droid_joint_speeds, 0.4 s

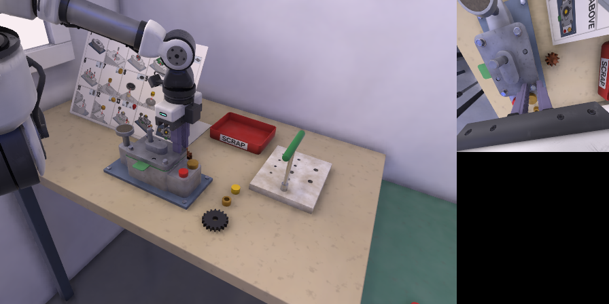R joints -65 109 99 128 80 71 -148, 621 20 99, 0 0 -100, 100 -2 0, 17. Torso joints 659. Base. Camera 124 -336 517, 74 34 -58, 46 -88 7

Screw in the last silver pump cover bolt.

[0.00, 0.00, 0.00, 0.00, 0.00, 0.00, -0.01, 0.93, 0.000, 0.000, 0.000, 0.000]
